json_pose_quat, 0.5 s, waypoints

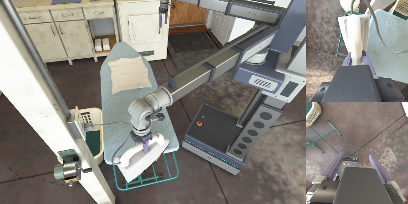R 793 -169 1020, 0 0 -100, 0 -100 0, 80. L 286 883 1018, 0 0 -100, 93 -36 0, 29. Camera 66 1171 1691, 35 -58 -74, -85 -53 1
{"right": {"position": [0.793, -0.169, 1.020], "rotation": [0.001, 1.000, 0.000, 0.000], "gripper": 0.080}, "left": {"position": [0.286, 0.883, 1.018], "rotation": [0.001, 0.826, 0.564, 0.000], "gripper": 0.029}}

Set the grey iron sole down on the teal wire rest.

{"right": {"rotation": [0.000, 1.000, 0.000, 0.000]}, "left": {"position": [0.273, 0.918, 1.018], "rotation": [-0.001, 0.900, 0.436, 0.000], "gripper": 0.000}}
